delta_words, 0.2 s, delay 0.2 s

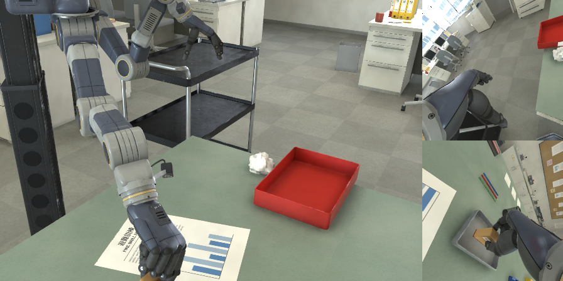R -82 538 537, -21 93 -30, 83 1 -56, 10, tips 15 29 125, 15 62 126, 6 45 63, -10 43 56, -22 42 51. L -19 362 1369, 0 100 0, -97 0 -23, 96, tips 15 12 123, 21 -106 124, 4 -106 125, -13 -107 122, -28 -104 102. Camera 629, 1 44 90, 100 -3 0

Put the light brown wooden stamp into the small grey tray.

R right 2 down 42 near 11 tipnear 1 cw 1 close 10t501510497i501490497m500500500r500500500l501499501 L right 0 tipaway 0
